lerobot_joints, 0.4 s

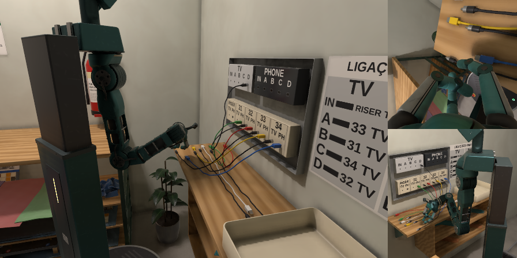R joints 57 -2 127 85 -100 126, 379 -88 65, 49 42 -76, -62 -44 -65, 30, tips 0 30 106, 17 10 152, -17 10 152. Torso joints 633. Base. Camera -421 -826 493, 75 60 -30, 63 -78 1
{"j1.pos": 56.9, "j2.pos": -1.9, "j3.pos": 126.5, "j4.pos": 84.8, "j5.pos": -99.5, "j6.pos": 126.5, "grip.pos": 20, "thumb_x.pos": 0.0, "thumb_y.pos": 29.5, "thumb_z.pos": 106.3, "index_x.pos": 17.2, "index_y.pos": 9.9, "index_z.pos": 152.5, "middle_x.pos": -17.3, "middle_y.pos": 10.0, "middle_z.pos": 152.4, "t1.pos": 633.0, "forward.pos": 0.0, "left.pos": 0.0, "turn_left.pos": 0.0}

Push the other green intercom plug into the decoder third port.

{"j1.pos": 55.6, "j2.pos": -5.7, "j3.pos": 122.5, "j4.pos": 87.0, "j5.pos": -97.5, "j6.pos": 116.3, "grip.pos": 20, "thumb_x.pos": 0.0, "thumb_y.pos": 29.4, "thumb_z.pos": 106.4, "index_x.pos": 17.8, "index_y.pos": 10.4, "index_z.pos": 152.5, "middle_x.pos": -17.5, "middle_y.pos": 9.7, "middle_z.pos": 152.5, "t1.pos": 633.1, "forward.pos": 0.0, "left.pos": 0.0, "turn_left.pos": 0.0}
